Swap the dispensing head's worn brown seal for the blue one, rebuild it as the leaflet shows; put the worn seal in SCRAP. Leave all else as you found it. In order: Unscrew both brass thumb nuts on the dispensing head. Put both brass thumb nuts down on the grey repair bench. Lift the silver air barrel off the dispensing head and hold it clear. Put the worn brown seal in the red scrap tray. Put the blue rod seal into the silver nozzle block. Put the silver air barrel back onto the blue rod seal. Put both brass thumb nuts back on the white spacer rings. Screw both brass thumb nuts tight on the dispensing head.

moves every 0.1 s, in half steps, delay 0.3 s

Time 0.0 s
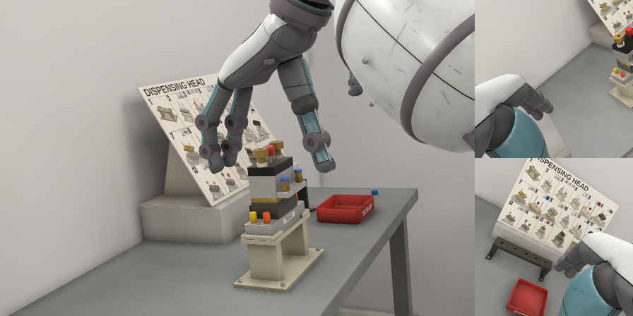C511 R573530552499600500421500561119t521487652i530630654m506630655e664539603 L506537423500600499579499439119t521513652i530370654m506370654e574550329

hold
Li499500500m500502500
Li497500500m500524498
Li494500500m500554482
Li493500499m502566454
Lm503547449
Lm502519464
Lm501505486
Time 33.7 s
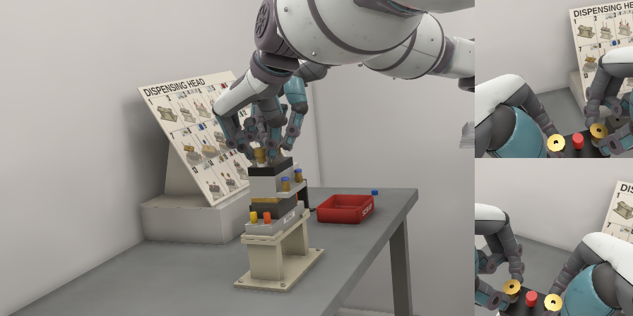C511 R512545514486592463407501538009t522536653i524577655m509554582e638530584 L505548496516591538593500462007t521462653i523422655m509446583e561489357

R493500502498426499500 L510498502497426501500
R495500502496442499500t500505499i501495499m500501500 L507498503497442501500t501495499i501505499
R497500501498470499500t500499500i500499500m500499501 L504498501497470501500t499500500i500500501m500501501
R501500503500508500500i500501500 L500498500497508501500t500501500i500499500
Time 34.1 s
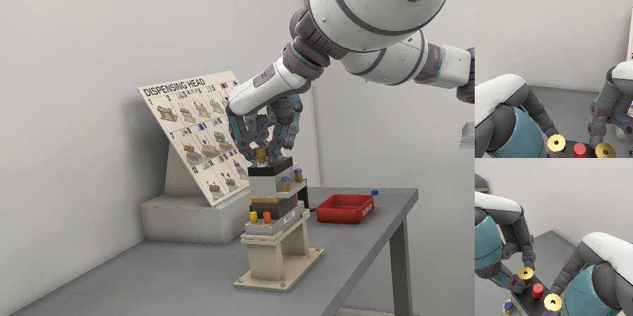C511 R512546514505592460401500489009t522537653i524577655m509555579e635535582 L505548496496591541599500511008t521462653i523422655m509445579e561481363

R506500502500546500500t499499500m500499501 L496498500500546500500e505530453
R507500503499570502500t499499500i500501500 L492500499500568500500t501501500i500500499
R509498499499570502500i500501500 L493498497500572500500t501501500i500499500
R508498497500564500500t500495500i499505500e519482518 L494500498500566500500t500505500i499495500m500500501
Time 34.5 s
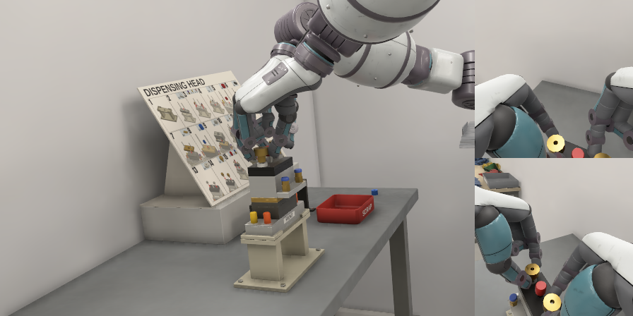C511 R512546514510592461402501478011t522535653i523578655m509555579e631537577 L506548496491591539598500522010t521463653i523421655m509446580e561475371

R505500498502560501500i499507499m500499506 L493500502502562501500t500506500i499494499m500500503
R505502498502560501500t500497500m500499509 L492500503502560501500t500504500i499494499m500500507
R505500498502560501500i500503500m499499509 L492500503503558499500i500498500m500501509e483554489
R504498495503558499500m499501506 L493500502503558499500m500500508
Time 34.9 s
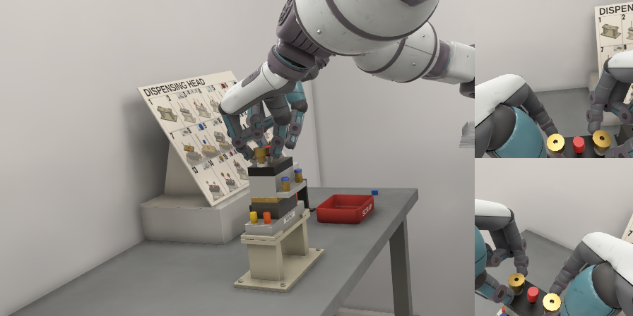C511 R512545514489591460404501527016t522532653i523582655m509554580e638533585 L505548496511592538596500473015t521466653i523417655m509446580e562484360

R502500494503558499500i500499500m500500503e473468470 L493500502503558499500m500499506
R502500494503558499500t500503500i500499500m500501503 L494498504503560499500t500498500
R505500493503564499500t500507500i500495500 L496500505501564498500t500495500i500504500
R505502493501568498500t500510500i501492500e449470438 L497502507501570498500t500492500i501507500
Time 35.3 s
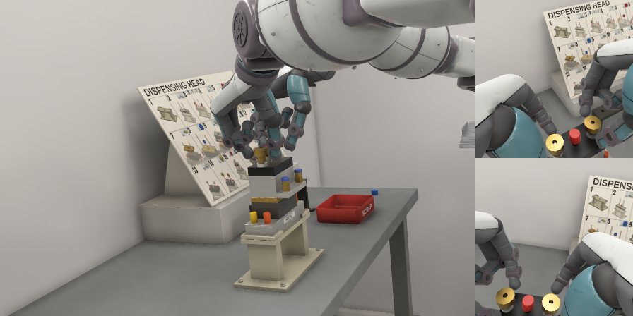C511 R513545514473591469424500565019t522530653i523586655m508554591e637529583 L505548496526592530576500435019t521469653i523414655m509446590e559493358

R501500492503564499500t499500500i500496500e453466437 L497500507503566499500t500497500i500505500
R500500496503540497500i500496500e469472456 L498502506503540499500t500498500i501505500
R498502499503508497500t501504499i500499500m500500499e494470487 L499500502501506498500t500502500i500501500
R500500504501470498500t502509498i501495498m500500497e525478529 L503498497499468497500t500497500i500505499m500500499
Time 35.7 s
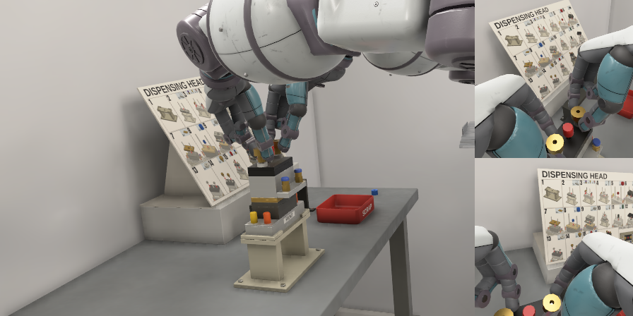C511 R513545513462591483461501592012t520535654i523580655m509554593e629524574 L504547497537592515538500408011t521463653i523418655m509445593e552500366

R502498507501444498500t501513497i501492497m500499496 L507496494500442500500t501493499i501508498m500501496
R501498509499434497500m500500496e549518561 L507498494500434500500t501492498e535478441
R497498507498432499500m500500496e546524554 L506498496500436500500t501493498i502510497m500500496e533474453
R497498507497436501500m500500496e542530548 L506500496502438501500m500500496
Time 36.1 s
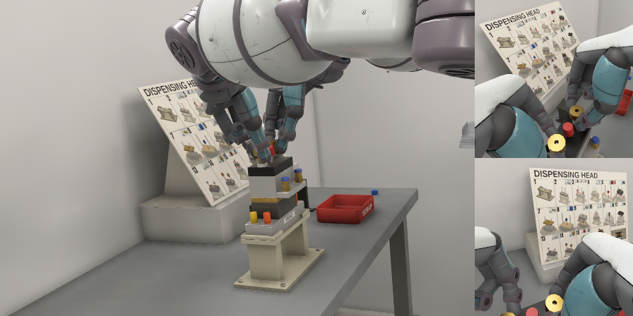C511 R513546513463591483458500591010t522536653i524577654m509554591e628518571 L504548497537591517542500409009t521463653i523420655m509445592e551501368

R499498508497438501500m500500496e535532539 L508498497501440503500t501492498i501511497m500500496
R497498507497440501500m500500496e522532526 L508498497499440502500m500500496
R495498509496440500500m500500496e518530520 L507498498500440500500m500500496
R495498507496440500500 L509498499500440500500e510464512
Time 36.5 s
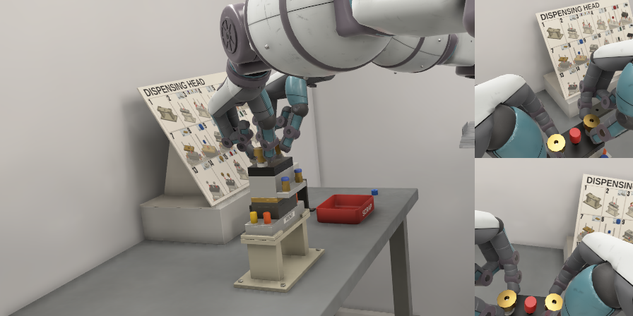C511 R512546513475592469422500563009t522537653i524578654m509554586e636522582 L504548496526591532578500438008t521462652i524421654m509446586e558495358

R493498506498436499500m500501497 L509500499497436501500t502491498m500500496e500474523
R492498505498430499500 L508498501497430501500e495464541
R492498505497426501500 L508498501499428502500
R492498503496426500500 L507498503499428502500m500498499
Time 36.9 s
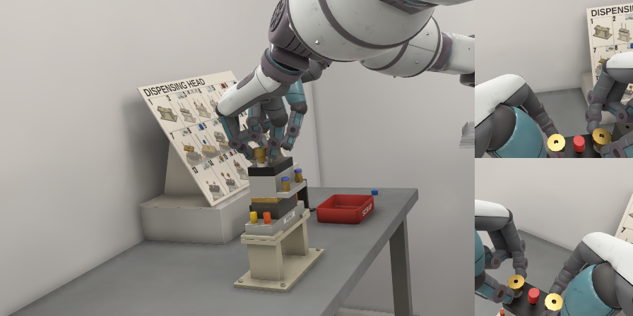C511 R512546513491592461403501524009t522537653i524578654m509554581e639528585 L505548496510591540597499476007t521461652i523421655m509446582e562487358

R494498504497448501500 L505498504497450501500
L503500503497478501500
hold
Rt498509498i501492499m500501499 Lt502493499i501509498
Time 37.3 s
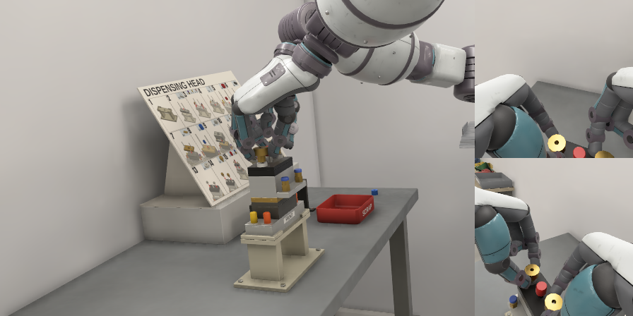C511 R512546513511591461404501474009t522537653i524578654m509555580e633534579 L505547496489591540597500526008t521461653i523421655m509445579e561478368

Lt502496499i501506499
Lt502497499i501504499m500501501
Lm500501502
L499500502m500501503
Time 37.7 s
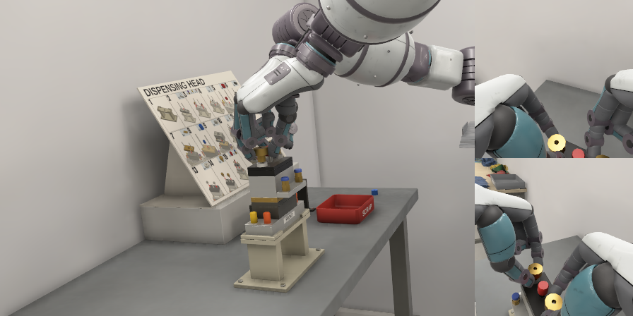C511 R512545513512591462405500470009t522537653i523578654m509556579e631535577 L506547496487591539595501530009t521462653i523421655m509444579e561475372

Li500505499
hold
hold
R499500502
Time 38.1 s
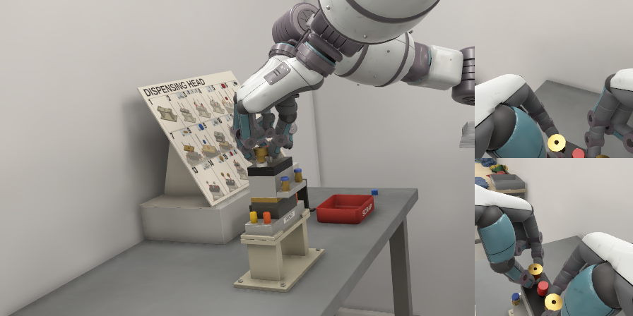C511 R512545513512591461405500470010t522537653i524578655m509556579e631535577 L505547496487591539595501530009t521462653i524421655m509445582e561475372

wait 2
R499500502
Rt499507498i501494498 Lt501498500i500503499m500500501
R500500504t499502500i500498500 Lt500499500i500501500m500500501
R500500504500508500500t500499500i500501500 L499500502500508500500t500501500i500499500m500500499
R504500506500534500500 L497500501500534500500m500500499
R507500505500560500500t500499500i500501500 L494500500500560500500t501501500i500499500e509538437
R508498501500570500500i500501500 L493500497500570500500t501501500i500499500
R508498497500566500500t500497500i500503500e522482521 L494498498500568500500t500503500i499496500
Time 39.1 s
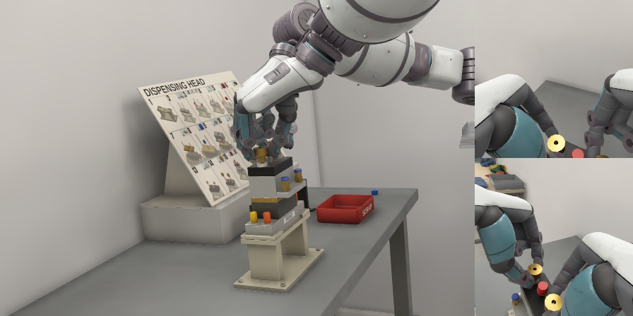C511 R512545513512591461404500472011t522536654i523578655m509556579e632535578 L506547496488591539596501528010t520463653i523420655m509445582e561475372

R505500498502560501500t500496500i499505500m500499505 L492500499503562499500t500504500i499496500m500500501
R505504498502558501500i499505500m500500507 L491502501503560499500t500503500
R505502498502560501500t500498500m500500507e496466494 L492500503503560499500t500502500m500501505
R505498498500560500500m500501505 L494498504502560501500t500502500m500500507e479558494
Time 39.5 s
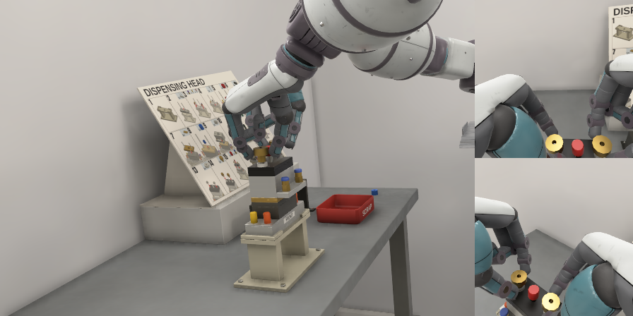C511 R513545514494591460401501517014t522534653i523581655m509556579e639531585 L505547497506592539599500483013t521465653i523418655m509445582e562483361

R504498495503560499500m500498506 L495498502502560501500m500500503
R502500494503560499500t500502500i500499500m500499506 L493502502501560498500t500500501i500503500m499500507
R503500493503562499500t500506500i501495500e458470452 L494500504501564498500t501496501i501506500
R505502493503568499500i501492500e452468441 L495502507503568499500t501492500i501506500
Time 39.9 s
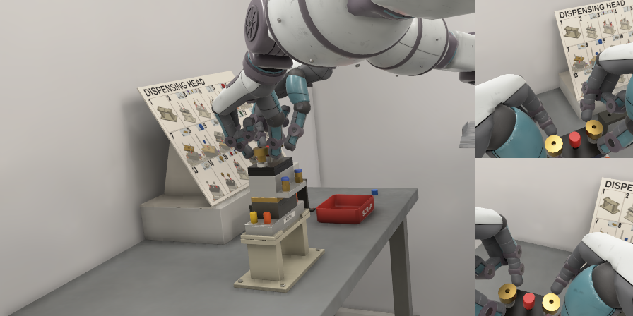C511 R513545514477591466418500557019t521531653i523586655m509556587e638525584 L505547497522592533582500443017t521468653i522415655m509446586e559493358

R503500493503570499500t500505500i501495500e447466431 L497500507503570499500t500494500i500505500
R500502494503550497500t501502500i500499500 L498500506501550498500t500498499i500503499m500499500
R499500497t502505499i500498499m500500499 L499502504t500496499i501507498m500500498
R499502504501484496500t502509498i501494498m500499496 L501502498501484498500t500492497i501510497m500501496
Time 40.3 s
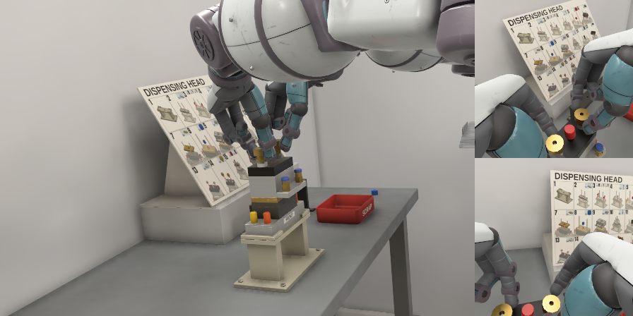C511 R513545514464591479452500587013t521534654i523581655m509555592e631520576 L504547497535592519549500413012t522465654i523419655m508446593e553500364

R498500506501452498500t502511497i501492498 L504498495500452500500t500491497i501510497m500501496
R499500508499436497500m500500496e546522560 L505498493500436500500t500490497i501510497m500500496e533482440
R499500508498432499500t500512497i501493498m500500496e547524556 L505498493500434500500t501491498m501500496e535478447
R497500507498434499500i501492498m500500496e540528547 L504498495502436501500m500500496
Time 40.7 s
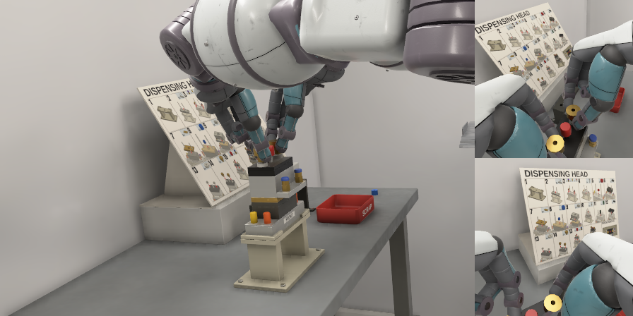C511 R513545513462591487467500594010t521535654i524578654m509554591e627517570 L504548497538591514533500406009t522463653i523422655m508446591e550501369

R495500507497438501500m500500496e535530539 L506498496502438501500m500500496
R495500507497440501500m500500496 L506498496500440500500
R495500507496440500500 L508500497500442500500m500500496e522452500
R494500504496440499500t499511497m500500496 L507500498499442502500e514460509
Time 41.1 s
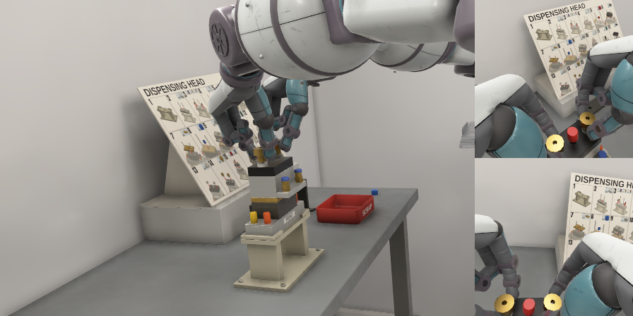C511 R513545514472592472428500570009t523536653i524577654m509554586e635522581 L504548497529591529572500430008t521462653i523422654m509446586e557497359

R494502504498436499500 L507500498497438501500m500499497e504470519
R493500502497430501500 L507500498498432499500
R493500502496428500500m500502499 L508500501500428500500
R493502502496426499500 L510498502499426502500m500499498
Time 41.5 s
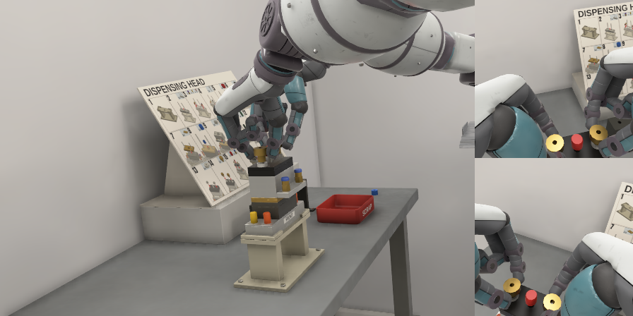C511 R512545514487592462406501534008t522537653i524577654m509554581e639528585 L505548497514591539594500466008t521462653i523422654m509446581e561488357

R494500500498438499500t500505499i501495499m500501500 L508498501497438501500t501495499i501506499m500499499
R496500499497466501500t499500500i500499500m500499501 Lt500499500i500501500m500500501
R500500500498504499500t500499500i500501500 L500498500497504501500t500501500i500499500
R504500500500542500500t500499500m500499500e531486535 L496500499497540501500m500501501e505524459
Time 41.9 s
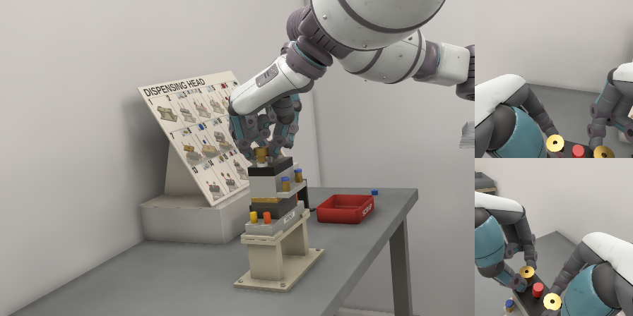C511 R512545514507592461401501484009t522538653i524578654m509556579e634534580 L505548496494591542599499516008t522462653i523422654m509445579e561478367

R506500500502566501500t500499500i500501500 L494500498498564499500t501501500
R509500499502570501500t500499500e536478535 L494498498500570500500t501502500i500499500
R508500497499564502500t500495500i499504500e522484521 L492500499502566501500t500504500i499496500
R505500498499560502500t500495500i499506500m500499506 L491502501502562501500
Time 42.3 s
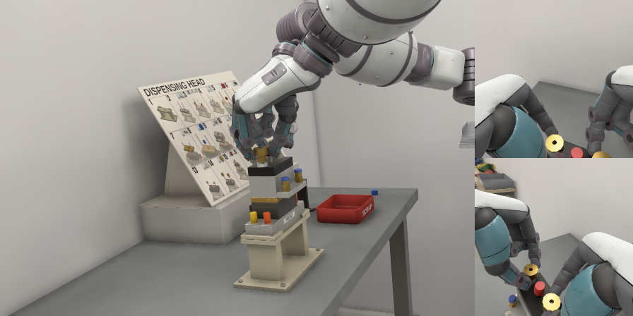C511 R512545514508591460401501483011t522536653i524579655m509555579e634534580 L505548497492591540598500517010t521463653i523420655m509445580e562476369

R504502500502560501500m500500507 L493502502501560498500
R505498498503560499500t500499500i500502500m500500508 L494496504503560499500t500502500i500499500m500501506
R506498496503558499500m499500508 L493498502503558499500i500499500m500500507e478554496
R504500495502558501500m500500503 L493500502502558501500m500500508
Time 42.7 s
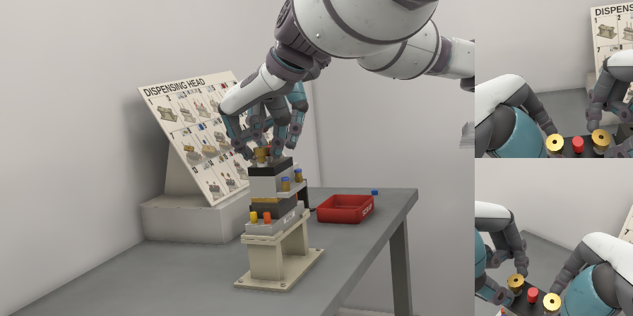C511 R513545514488591461405500530017t522532653i523583655m509554580e639530586 L505548496512592538595500470015t522467653i523417655m509445580e561486359

R503502493503558499500t500503500i500499500m500501504e470464465 L493502502500560500500t500499500i500502500m500499508
R503500493503562499500t500506500i500495500 L495500507501564498500t500495500i501505500m500500506
R503498493503568499500i501492500 L497500507503568499500t500492500
R503500493503568499500t500505500i501495500 L497500507503568499500t500497500i501505500
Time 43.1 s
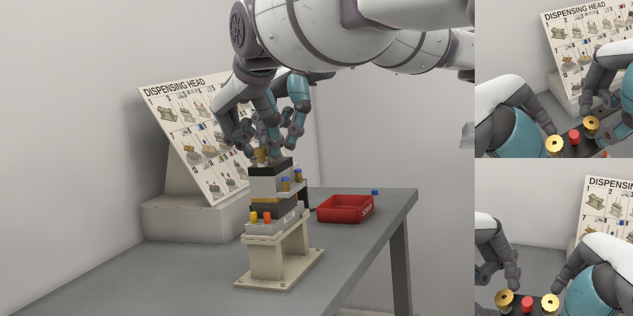C511 R513545514472591469426500567019t522531653i523585655m509554590e637524583 L505547497526592529574500433017t522468653i523415655m509446587e557495358

R500502494503546497500t500501500i499500500e463480450 L498500506501546498500t500502500i500501500
R499502497503514497500t501504499i500499499m500499499 L499500504499514497500t500499499i500504499m500500499
R499500504501476496500t501507498i501494498m500499496 L503500499499476497500t500494499i500507498m500500496
R500498506501448498500t501511497i501491498 L506498496501448498500t500491498i501510497
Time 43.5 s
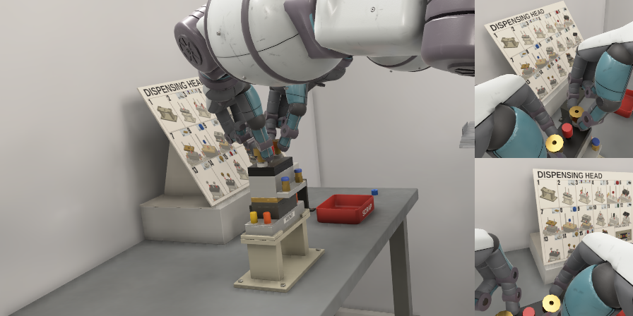C511 R513545513461591484465501593011t521535654i524579655m509555592e628519572 L504547497537592515535501407010t522463653i524419655m509446593e551501368

R499498508500436500500m500500496e549522561 L507498494502434501500i501508498m500500496
R497498507498432499500t500510497m500500496e547524556 L507500494502434501500t502491498i502510497m500500496
R497498507498434499500i501493498m500500496e542530548 L507498494502438501500m500500496
R497500507497438501500t500510498m500500496e533532538 L508498497500440500500m500500496e528460476
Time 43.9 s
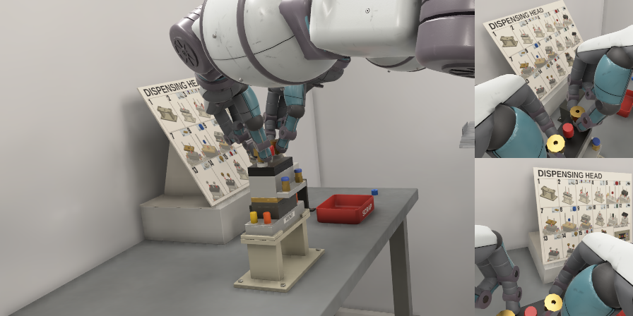C511 R513545513464592482455500589009t522536653i524577654m509554589e629519574 L504548497536591518545500411009t521463653i523422654m509446590e552500366

R495500507497440501500m500500496e527530530 L507498498500440500500m500500496
R495500507496440500500m500500496e518532520 L509498499499440502500
R496500505496440500500 L509498499499440502500t502492498m500500496e513458511
R494500504497436501500m500501497 L509500499498438499500e499478519
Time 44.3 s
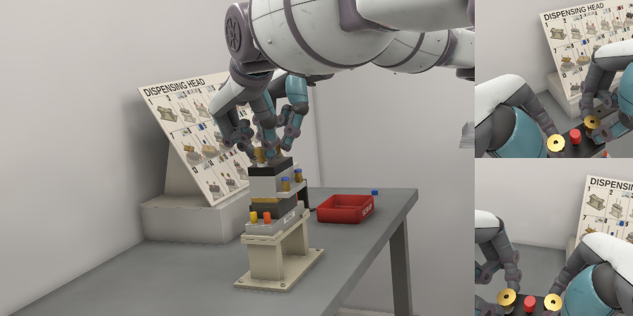C511 R513545513477592469420500560008t522537653i524576654m509554584e637524583 L504548497525591533580500440008t521462652i524422654m509446585e559493357

R492500503498430499500 L508500501500432500500e495472536
R493500502498428499500 L508498501499428502500i501510498m500499498e495452558
R493500502496426500500m500501499 L509498504497426501500i501509498
R495498502496444500500t500504499i501496499 L507500505497444501500t500496499i500504499m500499500
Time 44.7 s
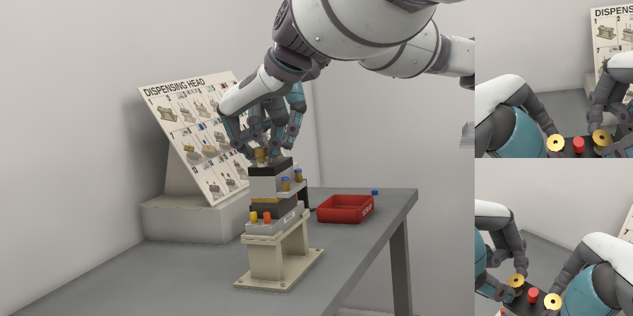C511 R512545514493592461402500520008t523537653i524577654m509555580e639530585 L505548496509591540598499480008t521462652i524421654m509446580e561486359

Rt500499500i500499500m500500501 Lt500499500i500500499m500501501
R502500501500512500500i500501500m500499501 L500498500497512501500t501501500i500499500
R504500501502546501500t500499500 L496500499498546499500e508526452
R507500503502568501500t500499500i500501500 L494500500500568500500t501501500i500499500
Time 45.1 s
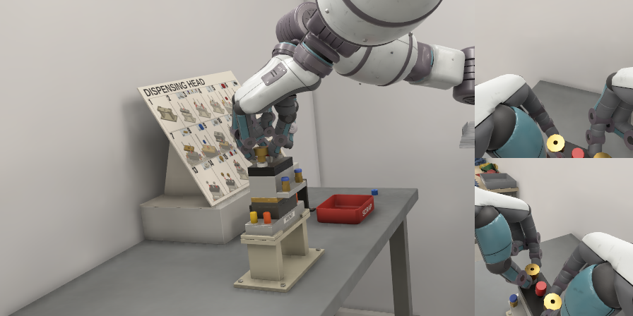C511 R512545514512591461404501472009t523537653i524577654m509556578e631535578 L505548496489591540596500527009t521462652i524421655m509445578e561476371

R509498499499570502500t500498500i500501500e534482534 L494500500500570500500t500502500
R506498496499564502500t500495500i499504500m500500501e519484518 L492498499502566501500t500503500i500497500
R505500498500560500500t499495500i499506500m500499507 L493498502502562501500t500503500
R505500498502560501500t499497500m500498509 L493498502502560501500
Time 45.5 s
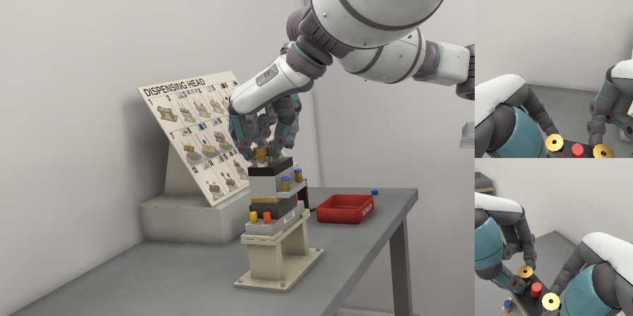C511 R512545515501592460400501499011t523535653i524579654m509555579e636533583 L505548497499592540600500502010t521463653i524419655m509446580e562480364

R505500498502560501500i500502500m500499509 L493500502503558499500t500502500m500500506e482550491
R504500495503558499500m500500503 L493500502503558499500t500502501i499499500m500501508
R504500495503558499500m500500503 L493502502503560499500t500502501i499498500m500501509
R503502493503562499500t500504500i500498500m499501504e462468458 L494500504501562498500t500498500i499502500m500499508
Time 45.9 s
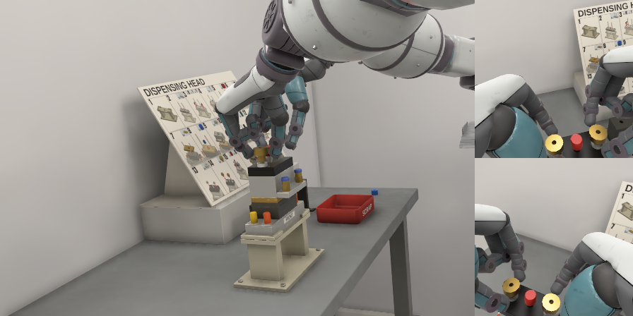C511 R513545514483591463410500543018t522531653i523585655m509554586e639529585 L505548497517592536590500457015t521466653i523417655m509446580e561489358

R502500494503566499500t499506500i500495500e454466446 L495500507501566498500t500494500i500506500
R503500493503568497500i501492501 L497500507501570498500i501506500
R503500493503562497500t500500499i500496501e453474437 L497500507501562498500t500496500i500505500
R500502496503538499500t501502500i500499500 L499500504501536498500t500499500i500502500
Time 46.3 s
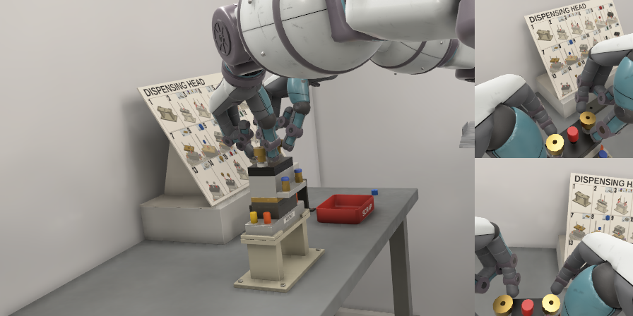C511 R513545514468591473436500577018t522531653i523585654m509553591e634523580 L504548497530592525564500423017t521468653i523416655m509447590e556498360

R499502497501504498500t501505499i500498499m500500499 L502500501501504498500t501496498i501505498m500500498
R501500503501466496500t501510498i501493497m500500496 L503500497500466500500t501491497i501509497m500501496
R500498506501442498500t501513497i501490497e543512555 L504498495500442500500
R499498508498434499500m501500496 L507498494500434500500t501491498m500500496e535480441
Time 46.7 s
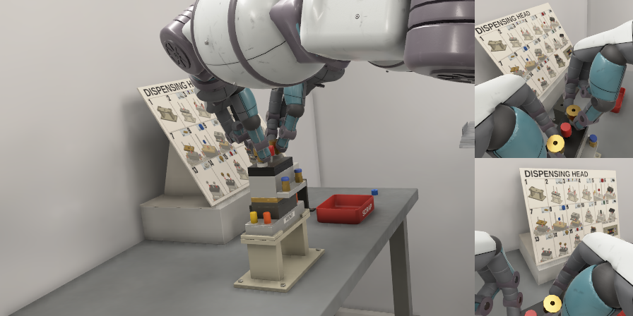C511 R513545513460591488471500596013t521534653i523579655m508554593e626518569 L504547497538592512529500404011t521464653i523420655m509445593e549502371

R499498508498434499500m501500496 L507498494502434501500i501509498m500500496e533476453
R497500507498436499500i501492498m500500496 L506498496502436501500m500500496e530468466
R497498507497438501500m500500496 L508498497502440501500m500500496
R495500507497438501500m500500496 L507498498500440500500
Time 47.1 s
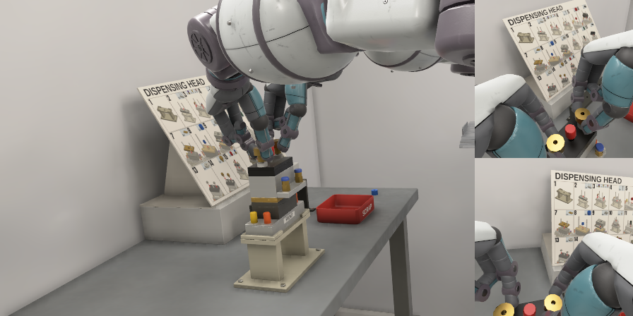C511 R513545513468592477442500581008t522537653i524577654m508554589e632521577 L504548497533591523559500419008t521462652i523421654m509446588e554499362

R495500507496438500500 L507498498498440499500m500500496
R496500505496438500500m500500496 L509498499497438501500e509460516
R494500504497434501500 L509500499499434502500m500499497e502464529
R492498503498428499500 L508500501499428502500e499450547
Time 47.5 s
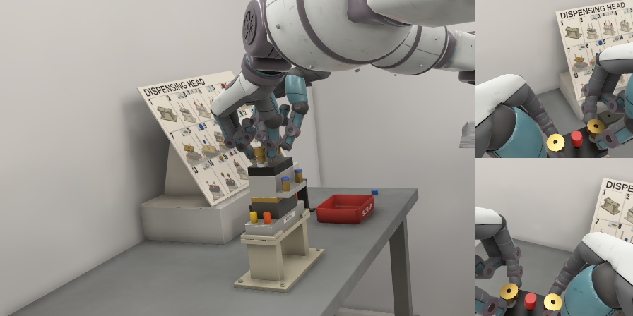C511 R512545514481592465412500548008t522537653i524577654m509555584e638527584 L505548496520591536588500452008t521462652i523421655m509446583e560491357

R492500503498426499500m500501498 L508498501499426502500
R493500502496430500500 L507498503499430502500
R496500500496454500500 L505498504497456501500
L503498503498482499500
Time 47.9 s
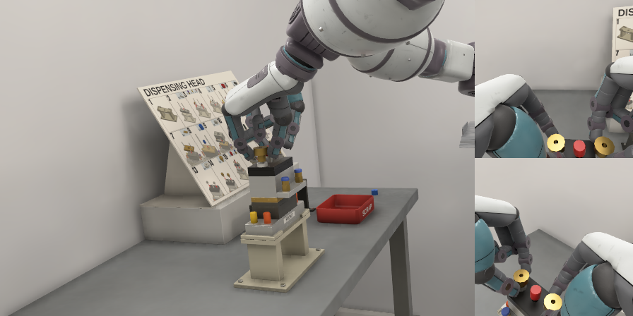C511 R512545514500592460400501502008t522537653i524577654m509555580e637533583 L505548496501591541600500498008t521462652i523421655m509445580e561483362

R499498502500496500500
Lt503493498m500499499
hold
Rt499507498i501493498 Lt503496499i501506498
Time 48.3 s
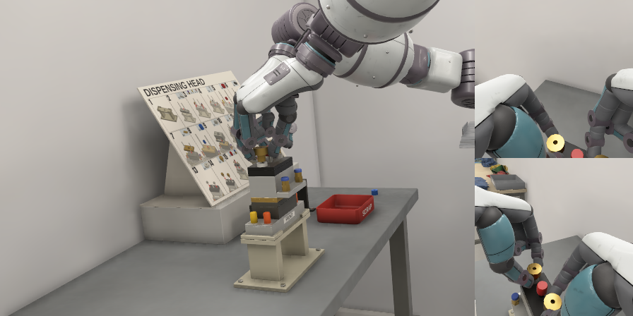C511 R512545514513591461405500469009t522537653i524577654m509556579e631536577 L506547496487591539595500530009t520462652i523421655m509445579e561474372

R499498502500500500500t499502499i500498499 Lt501498500i500502500m500501500
R501500503500506500500t500499500i500501500 L500498500500506500500t499500500i500499500m500501501
R503500503500530500500 L496498500500532500500t500501500
R506500502500558500500i500501500e541478545 L494500500500558500500t500501500e509536437
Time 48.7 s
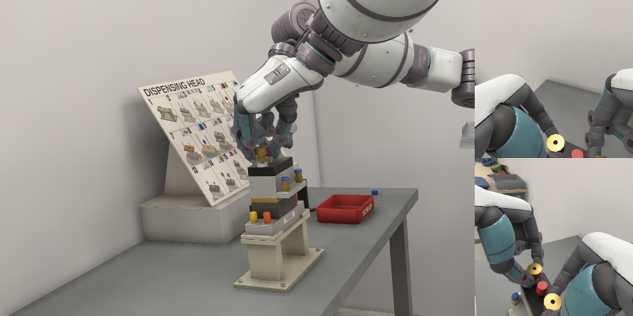C511 R512545514513591461405501469009t522537653i524577654m509556579e631536577 L506547496487591539595500531009t520462652i523421655m509444579e561474373

R509498499502570501500t500499500i500501500 L493500497500570500500t500501500i500499500
R510498497501568503500t500497500i499503500e528482528 L494498498502568501500t500503500i499497500
R505498498499562502500t500495500i499505500m500499504 L493500497502564501500t500504500i499496500
R503502499500560500500i499506500m500500507 L493502502502560501500m500500501
